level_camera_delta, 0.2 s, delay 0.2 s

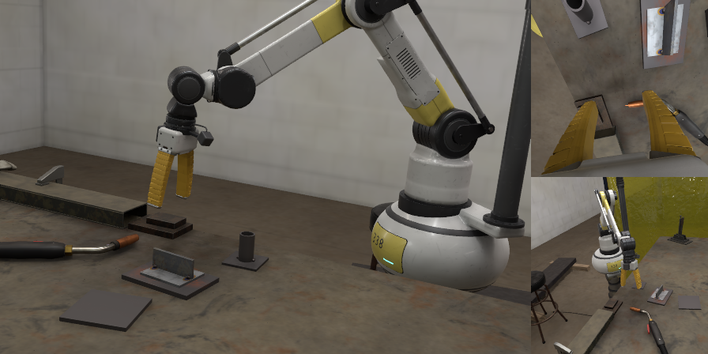R -185 403 1346, -11 99 4, -46 -1 -89, 83. Camera 518, 2 24 97, 100 -7 0

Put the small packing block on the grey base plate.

R478512601504495507504
